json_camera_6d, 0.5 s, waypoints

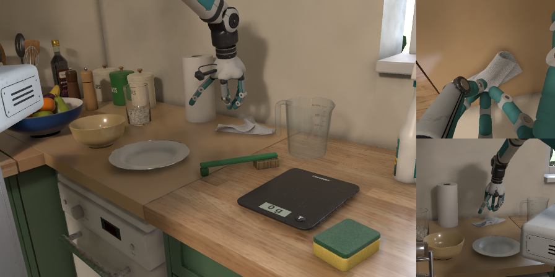R 69 -107 1169, 11 87 48, 34 -48 81, 7, tips 0 -10 147, 112 -36 129, 7 10 147, -8 10 147, -16 -5 147. Camera 390, -5 -94 -32
{"arm": {"position": [0.069, -0.107, 1.169], "rotation": [-0.933, -0.079, 0.351, 0.344, -0.483, 0.805], "gripper": 0.007, "thumb": [0.000, -0.010, 0.147], "index": [0.112, -0.036, 0.129], "middle": [0.007, 0.010, 0.147], "ring": [-0.008, 0.010, 0.147], "little": [-0.016, -0.005, 0.147]}}

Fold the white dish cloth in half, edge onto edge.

{"arm": {"position": [0.152, -0.083, 1.223], "rotation": [-0.812, -0.199, 0.549, 0.539, -0.616, 0.574], "gripper": 0.007, "thumb": [0.000, -0.010, 0.147], "index": [0.112, -0.036, 0.129], "middle": [0.007, 0.010, 0.147], "ring": [-0.007, 0.009, 0.147], "little": [-0.016, -0.005, 0.147]}}
